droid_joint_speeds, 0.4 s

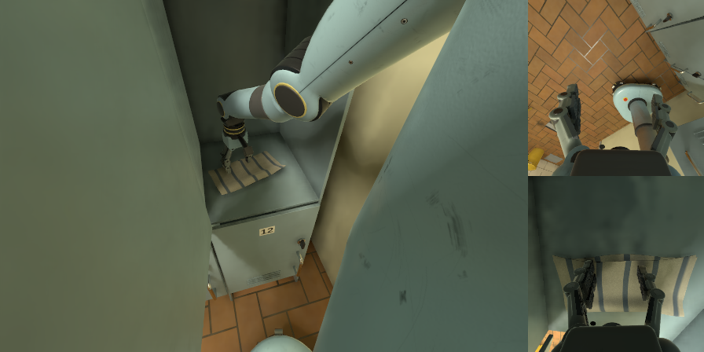R joints 33 25 29 22 -63 5, 478 -520 716, 5 -4 -100, -48 -88 1, 68. L joints 24 0 81 0 -104 0, 501 241 858, 0 0 -100, 0 -100 0, 104. Torso joints 540. Camera 112 -71 1221, 35 -62 -70, -87 -50 0

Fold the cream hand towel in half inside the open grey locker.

[-0.02, 0.03, 0.00, 0.02, 0.02, -0.02, 0.09, 0.00, 0.00, 0.00, 0.00, 0.00, 0.00, 0.00, 0.000]
